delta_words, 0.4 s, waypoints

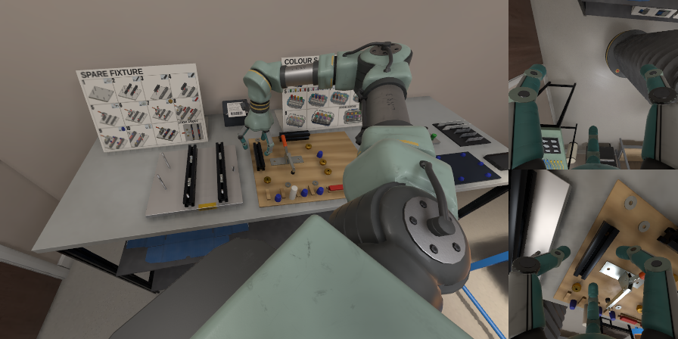R 17 472 531, 0 100 0, 99 0 12, 77, tips 0 -47 147, 40 23 147, -40 23 147. L -436 227 -95, 0 100 0, 73 0 68, 142, tips 0 82 147, 71 -41 147, -71 -41 147. Base. Head -43 49. Camera 551, 0 75 66, 100 0 0

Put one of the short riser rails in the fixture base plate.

R right 4 down 49 near 2 tipaway 0 open 1t500500500i500501500m499500500 L right 0 B500500500
